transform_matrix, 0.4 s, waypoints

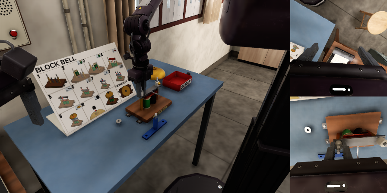R 403 -90 941, 0 -1 -100, -40 -92 1, 19. L 450 441 1158, 0 0 -100, 0 100 0, 110. Base. Camera 180 572 1382, 25 -79 -56, -96 -29 0
right matrix: 0.916 -0.400 -0.003 0.403 -0.400 -0.916 -0.006 -0.090 0.000 0.007 -1.000 0.941; gripper: 0.019
left matrix: -1.000 0.000 -0.002 0.450 0.000 1.000 -0.002 0.441 0.002 -0.002 -1.000 1.158; gripper: 0.110
base: 0.000 0.000 0.000

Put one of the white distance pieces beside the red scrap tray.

right matrix: 0.916 -0.400 -0.003 0.402 -0.400 -0.916 -0.006 -0.095 -0.001 0.007 -1.000 1.001; gripper: 0.010
left matrix: -1.000 0.000 -0.002 0.450 0.000 1.000 -0.001 0.441 0.002 -0.001 -1.000 1.158
